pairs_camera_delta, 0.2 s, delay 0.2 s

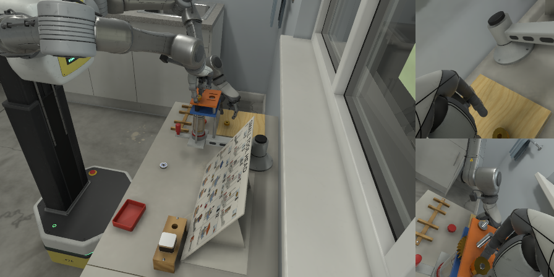R -35 -150 1053, -5 80 60, 41 -53 74, 12, tips 15 31 134, 16 69 135, 7 48 68, -11 46 60. L 92 -112 1370, -5 79 61, -86 -35 38, 28, tips 14 -20 134, 17 -81 135, 7 -47 80, -11 -44 71. Base. Camera 816, 5 -79 -61

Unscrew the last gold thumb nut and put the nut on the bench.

R: position x=+0 y=+1 z=-1 rotation rx=+2.4 ry=-35.2 rz=-26.5 grip=-12 thumb thumb_x=+0 thumb_y=+14 thumb_z=-4 index index_x=+2 index_y=-13 index_z=-4 middle middle_x=+0 middle_y=+0 middle_z=+0 ring ring_x=+0 ring_y=+1 ring_z=+0 | L: position x=+1 y=+1 z=-1 rotation rx=+0.1 ry=+0.0 rz=+0.1 grip=+1 thumb thumb_x=+0 thumb_y=+0 thumb_z=+0 middle middle_x=+0 middle_y=+0 middle_z=-1 ring ring_x=+0 ring_y=+0 ring_z=-1 | base forward=+0 left=+0 turn_left=+0.0
